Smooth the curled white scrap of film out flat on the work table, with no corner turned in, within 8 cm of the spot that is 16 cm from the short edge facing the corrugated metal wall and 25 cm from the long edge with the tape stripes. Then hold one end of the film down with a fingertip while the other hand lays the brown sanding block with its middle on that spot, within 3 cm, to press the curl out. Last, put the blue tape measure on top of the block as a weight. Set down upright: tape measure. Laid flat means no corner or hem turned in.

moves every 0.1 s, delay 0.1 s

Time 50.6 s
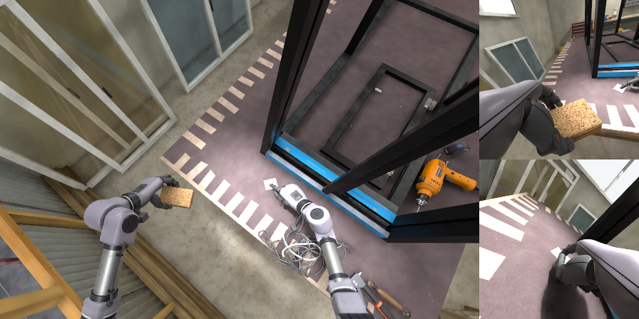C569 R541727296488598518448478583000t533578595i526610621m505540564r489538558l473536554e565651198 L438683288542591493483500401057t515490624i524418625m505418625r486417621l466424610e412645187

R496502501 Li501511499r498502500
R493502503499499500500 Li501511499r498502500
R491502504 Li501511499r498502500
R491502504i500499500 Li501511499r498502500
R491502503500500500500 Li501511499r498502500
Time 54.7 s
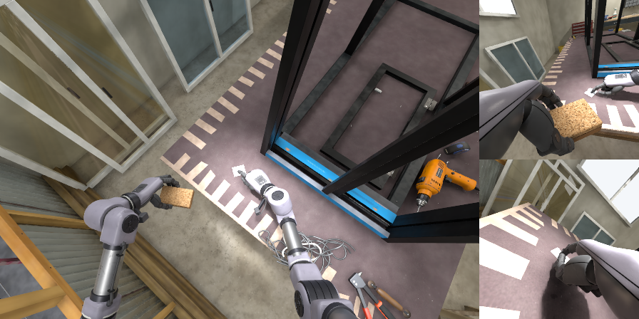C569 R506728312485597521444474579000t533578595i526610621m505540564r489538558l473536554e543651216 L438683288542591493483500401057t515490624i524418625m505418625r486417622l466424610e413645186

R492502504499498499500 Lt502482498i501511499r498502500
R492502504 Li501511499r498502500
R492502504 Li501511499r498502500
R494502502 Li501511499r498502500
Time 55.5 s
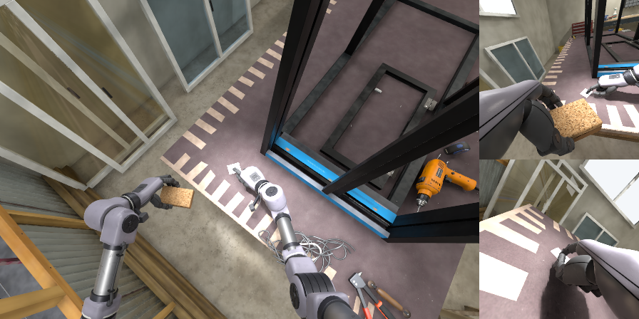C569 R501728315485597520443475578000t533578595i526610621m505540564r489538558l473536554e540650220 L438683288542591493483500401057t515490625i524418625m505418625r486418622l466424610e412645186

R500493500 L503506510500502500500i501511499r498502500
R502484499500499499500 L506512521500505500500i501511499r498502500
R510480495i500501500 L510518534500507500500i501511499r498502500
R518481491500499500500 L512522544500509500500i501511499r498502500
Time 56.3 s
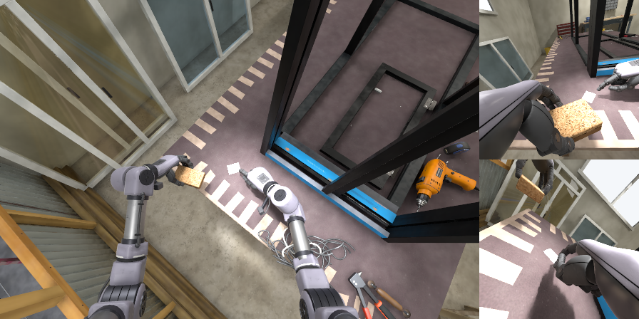C569 R509719311485597520442475577000t533578595i526610622m505540564r489538558l473536554e546652210 L446698316540590484464499407057t515490625i524418625m505418625r486418622l466424610e428649222

L513524546501509501500i501511499r498502500
L512522542501508501500i501511499r498502500
L509517532500506501500i501511499r498502500
L506512522500504501500i501511499r498502500
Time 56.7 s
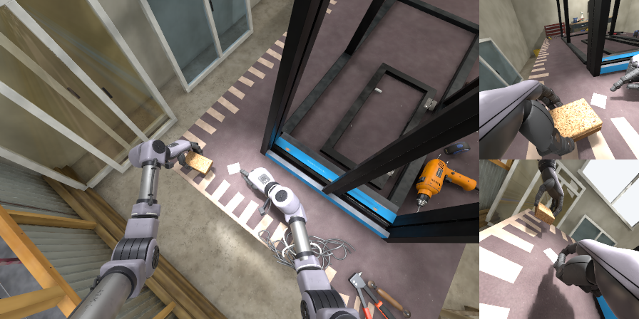C569 R509719310485597520442475577000t533578595i526610622m505540564r489538558l473536554e546652210 L451707333538590479452500412057t515490624i524418625m505418625r486417622l466424610e433641246

L502507511i501511499r498502500
Li501511499r498502500
L500500500501500500500i501511499r498502500
L500500499i501511499r498502500
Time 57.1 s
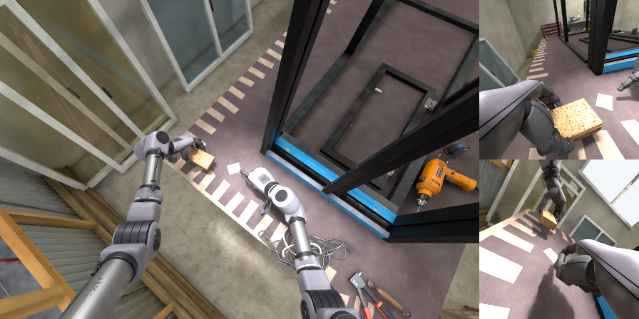C569 R509719310485597520442475577000t533578595i526610622m505540564r489538558l473536554e546652210 L452709336537591479451500413057t515490624i524418625m505418625r486417622l466424610e434639251

Li501511499r498502500
R500501502 Li501511499r498502500
R500508507 Li501511499r498502500
R501514512 Li501511499r498502500
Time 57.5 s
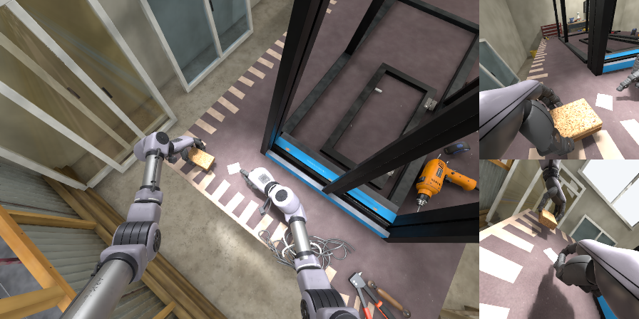C569 R509719311485597520442475577000t533578595i526610622m505540564r489538558l473536554e546652211 L452709336537591479451500413057t515490624i524418625m505418625r486417622l466424610e434639251

R501516511 Li501511499r498502500
R500514507 Li501511499r498502500
R500514501 Li501511499r498502500
R500513499 Li501511499r498502500
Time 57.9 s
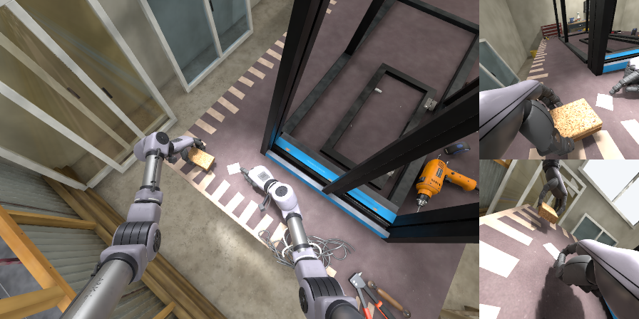C569 R509726315484597520442475577000t533578595i526610622m505540564r489538558l473536554e546651217 L452709336537591479451500413057t515490624i524418625m505418625r486417622l466424610e434639251

R500509500 Li501511499r498502500
Ri500501499 Li501511499r498502500
Li501511499r498502500
Ri500499500 Li501511499r498502500
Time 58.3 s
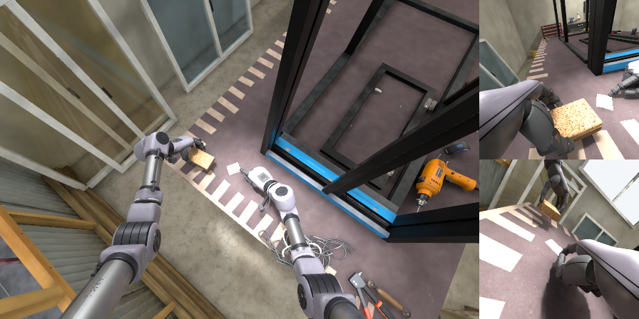C569 R509728315484597521442474577000t533578595i527612621m505540564r489538558l473536554e545651219 L452709336537591479451500413057t515490624i524418625m505418625r486417622l466424610e434639251

Ri500498501 Li501511499r498502500
Li501511499r498502500
Ri500497501 Li501511499r498502500
Li501511499r498502500
R500502500i500497501 Li501511499r498502500
Li501511499r498502500
Ri500497502 Li501511499r498502500
Ri500496502 Li501511499r498502500
Li501511499r498502500
L501500500i501511499r498502500
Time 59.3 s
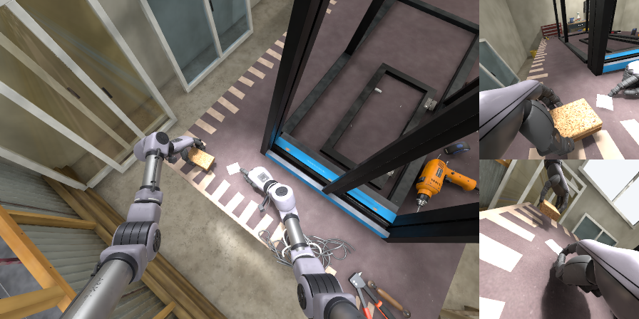C569 R509728315484596521442474577000t533578595i527611621m505540564r489538558l473536554e545651219 L452709336537591479451500413057t515490624i524418625m505418625r486417622l466424610e434639251

L510501499i501511499r498502500
L522503498i501511499r498502500
L535505496i501511499r498502500
L543506495i501511499r498502500
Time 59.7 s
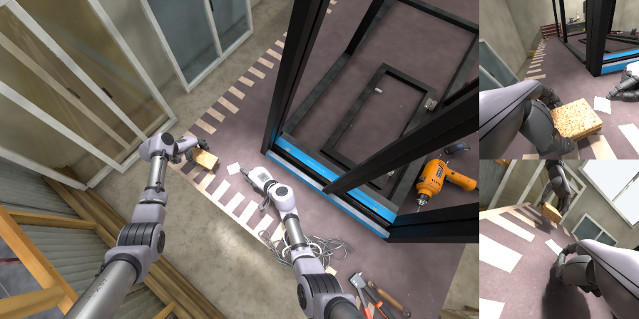C569 R509728315484596521442474577000t533578595i526610621m505540564r489538558l473536554e545651219 L457709335537591479451500413057t515490624i524418625m505418625r486417622l466424610e436640250

L544507495i501511499r498502500
L537507496i501511499r498502500
Ri500496501 L526508497i501511499r498502500
L518511498i501511499r498502500
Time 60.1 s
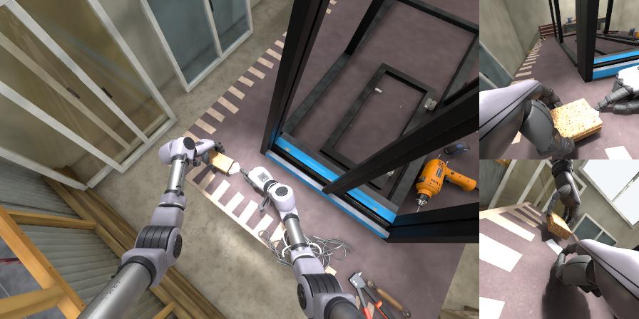C569 R509728315484596521442474577000t533578595i526610621m505540564r489538558l473536554e545651219 L475713333537591479451500413057t515490624i524418625m505418625r486417622l466424610e448640248

L509514499i501511499r498502500
L503514499i501511499r498502500
L500509499i501511499r498502500
Ri500496501 Li501511499r498502500
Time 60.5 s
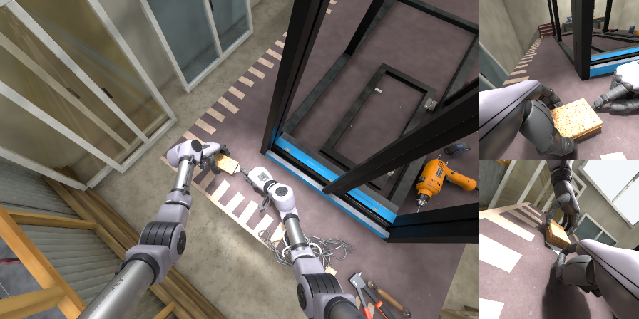C569 R509728315484596521442474577000t533578595i526610621m505540564r489538558l473536554e545651219 L477718333537591479451500413057t515490624i524418625m505418625r486417622l466424610e449639250

L500500500i501511499r498502500
Li501511499r498502500
Ri500495502 Li501511499r498502500
R500503499 Li501511499r498502500
Li501511499r498502500
L500501500i501511499r498502500
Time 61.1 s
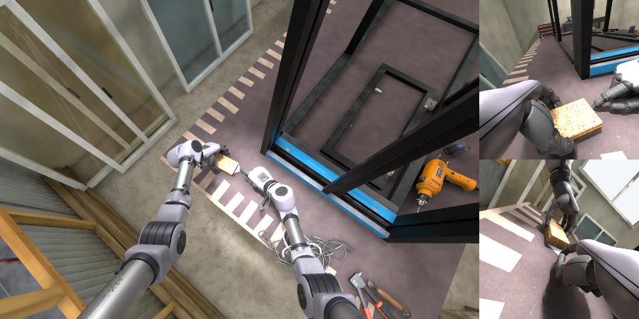C569 R509728315484596521442474577000t533578595i526610621m505540564r489538558l473536554e545651219 L477718333537591479451500413057t515490624i524418625m505418625r486417622l466424610e449639251

R500502498 L500503500i501511499r498502500
Ri500496502 L499504500i501511499r498502500
L499505499i501511499r498502500
R500503499 L500505499i501511499r498502500
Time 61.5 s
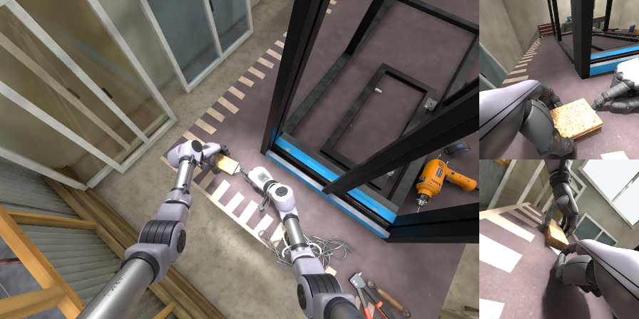C569 R509728315484596521442474577000t533578595i526610621m505540564r489538558l473536554e545651219 L477719333537591479451500413057t515490624i524418625m505418625r486417622l466424610e449638252

L500505500i501511499r498502500
R500502499 L500505499i501510499r498502500
Li501510499r498502500
Li501511499r498502500
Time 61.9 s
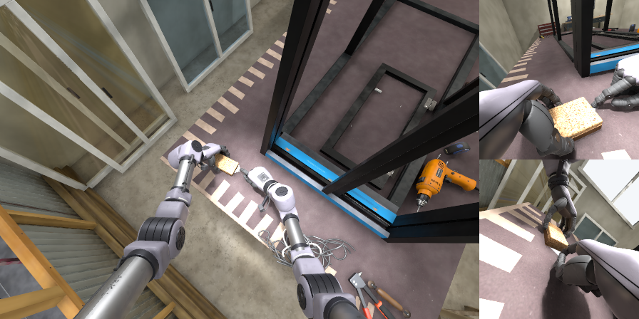C569 R509728315484596521442474577000t533578595i526610622m505540564r489538558l473536554e545651219 L477721333537591480451500413057t515490624i524418625m505418625r486418621l466424610e449637253

Ri500497501 L500501499499500500500i501511499r498502500
Li501511499r498502500
Li501511499r498502500
Li501511499r498502500
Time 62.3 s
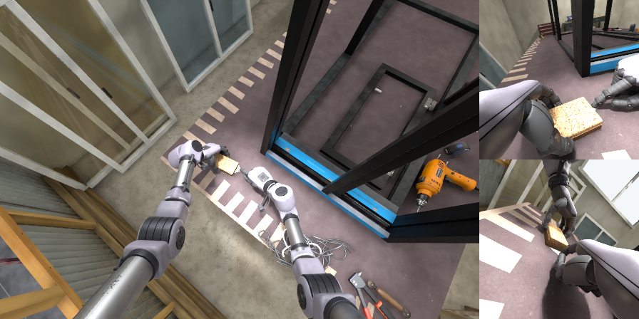C569 R509728315484596521442474577000t533578595i526610621m505540564r489538558l473536554e545651219 L477721333537591479451500413057t515490624i524418625m505418625r486418621l466424610e449637253

Li501511499r498502500
Li501511499r498502500
Ri500497500 Li501511499r498502500
Li501511499r498502500
Ri500498500 Li501511499r498502500
Ri500496501 Lt501485499i500509499m500504500r499501500
R501502499 Lt500494500i500504500m500502500r499501500
Ri500496502 Lt500501500i500499500m500499500r500499500
Ri500496502 Ll500499500
R500502499 Li500499500m500499500
R500503499i500497502 Lt500501500i500499500m500499500r500498500l500498500
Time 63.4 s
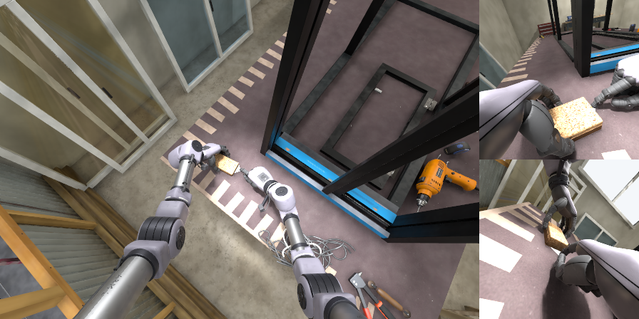C569 R509728315484597521442474577000t533578595i526610621m505540564r489538558l473536554e545651219 L477721333537591479451500413061t515492624i524417625m505417625r486418621l466423610e449637253

Lt500502500i500498500m500498500r500496500l499497500
R500502498 Lt500505500i501494500m500494500r499492500l499494500
R500502499i500497501 Lt500508500i501491500m500491500r499487500l498490500
Ri500498501 Lt500508500i501491500m500490500r499484500l498488498
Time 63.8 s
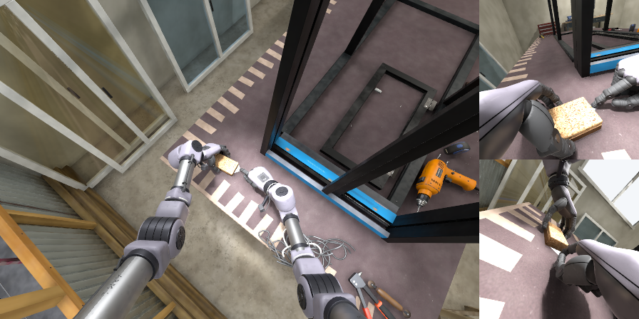C569 R509728315484596521442474577000t533578595i526610622m505540564r489538558l473536554e545651219 L477721333537591479451500413068t515495624i524413625m505413625r486414621l465418610e449637253

L500501499r499486500
Lr499490500l499494498
Ri500499500 Li500499500
Lr500498500
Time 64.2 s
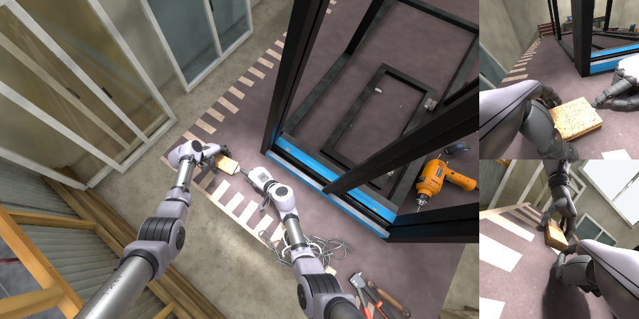C569 R509728315484596521442474577000t533578595i526611622m505540564r489538558l473536554e545651219 L477721333537591480451500413082t515502624i525405625m505405625r484399621l462408608e449637253

hold
Ri500497501 Lr500501500
Ri500496501 Lr500502500
R500501499 L500500499t500499500i500501500m500501500r500501500l500501500
R501496497500499501500 L500491499t500496500i500505500m500504500r500505501l501504502
R503489494502498502500 L499478498t500495500m500505500r501507501l501504502
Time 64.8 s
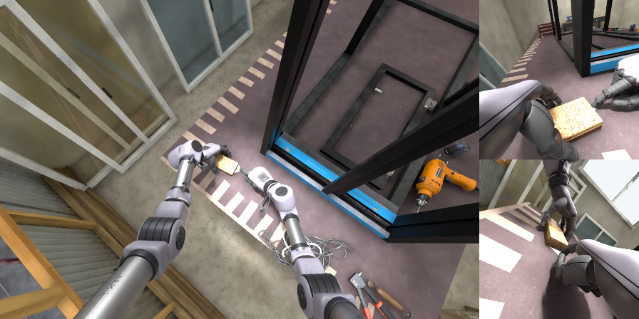C569 R509728314484596521442473577000t533578595i526609622m505540564r489538558l473536554e545651219 L477719333537591479451500413080t515501624i525407625m505406625r484400621l463409608e449638252

R509479490504497505500i500499500 L496466494500499500500t500495500i500504500m500505500
R515471485505496508500i500502499 L489460486500498500500t500498500m500501500r500505500
R521467478505496510500 L480463476500495500500t500492500i500505500m500502500r500505500
R526466473505496511500i500502500 L472469466499493500500t499500500i500501500m500501500r500501500
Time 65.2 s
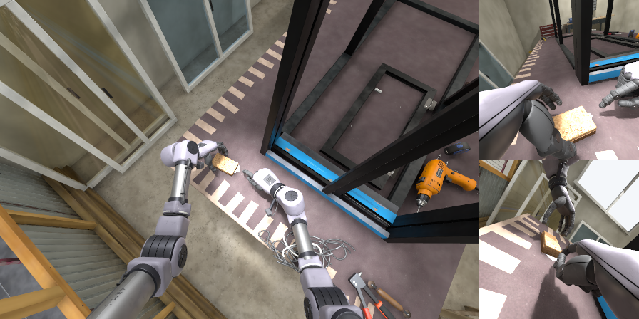C569 R513719310476594525441465573000t533578595i526608621m505540564r489538558l473536554e548652212 L474706329537591480453500412072t515497624i524410625m505410625r485407622l463412609e450643243

R529466470505496510500 L467475460499491499500t499500500r500503500
R529467469505495510500 L465478459499491499500t500503500
R528467468505495508500 L464480459499491499500
R526468467505496507500 L465481460499492500500
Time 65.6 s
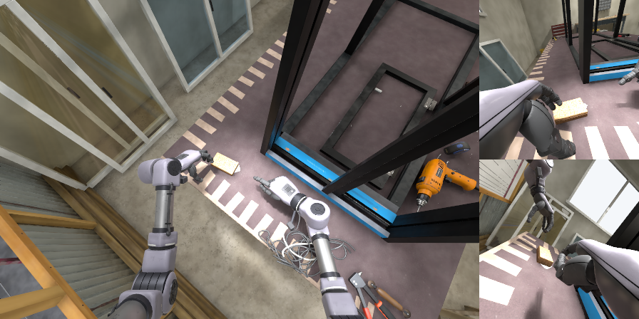C569 R526703296460587530442451565000t533578595i526610622m505540564r489538558l473536554e563650193 L459695312540591486466500406070t515496625i524411625m505411625r485411622l463412609e441651217

R524469466504496505500 L466481460500492500500
R523471464502496503500 L465481460500492500500
R521473462501496498500 L467482462499492499500
R519475460500498493500 L470483465499493499500
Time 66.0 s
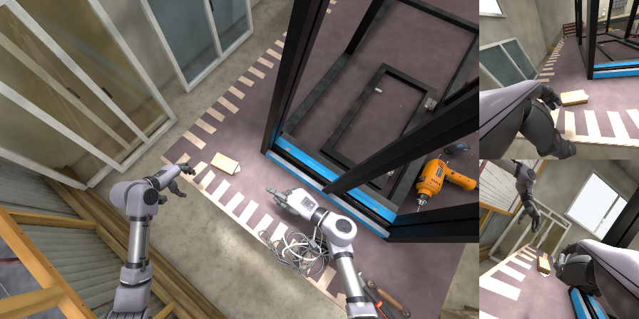C569 R535691282456585531440447560000t533578595i526610622m505540564r489538558l473536554e576644179 L445687296541591490477500403070t515496625i524411625m505411625r485411622l463412609e425650197

R516479463500500489500 L478487473499495499500
R514482467501502485500 L484490481500496500500
R511485474503503485500 L492495491
R508484480505504486500 L497498497
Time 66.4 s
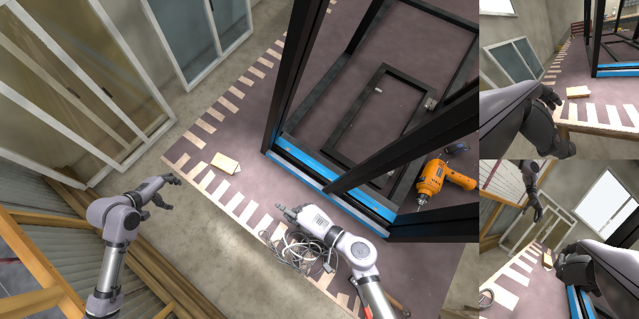C569 R541684268474591533433459561000t533578595i526610622m505540564r489538558l473536554e590631165 L438683288541591493483500401070t515496625i524411625m505411625r485411622l463412609e413645187

R504486486505503489500
R502488491504502492500
R501493496503501496500
R500497498
